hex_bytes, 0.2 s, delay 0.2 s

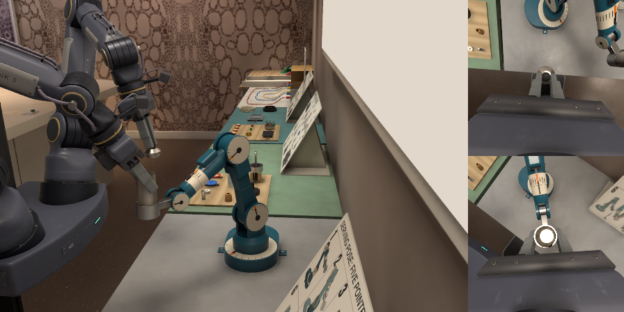R -188 316 837, 42 87 27, 55 0 -84, 39. L -217 290 1052, 24 97 -3, -14 0 -99, 16. Base. Camera 1443, -1 30 95, 100 3 0

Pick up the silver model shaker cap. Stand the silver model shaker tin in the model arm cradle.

7D2802846800800800B9B800800800800800800EC5800800800
